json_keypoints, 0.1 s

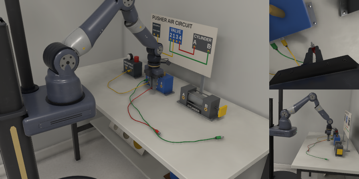R 571 67 844, 0 0 -100, 6 -100 0, 12. Base. Camera -206 -975 1460, 48 76 -44, 85 -53 1
{"arm": {"points": [571.1, 67.8, 963.9, 570.0, 83.1, 843.9, 571.8, 51.6, 844.0]}, "base": [0.0, 0.0, 0.000]}

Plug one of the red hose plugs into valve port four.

{"arm": {"points": [590.6, 76.0, 955.0, 589.4, 86.7, 835.0, 591.0, 66.3, 835.0]}, "base": [0.1, 0.0, 0.000]}
